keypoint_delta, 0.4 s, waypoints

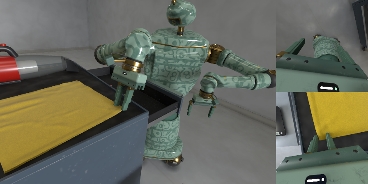R -38 264 419, -22 94 -26, -75 1 66, 27. L 391 467 690, 0 100 0, -100 0 6, 110. Camera 1241, 3 45 89, 100 -8 0

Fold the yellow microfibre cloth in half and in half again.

R500502500487501510511501489 L500500500
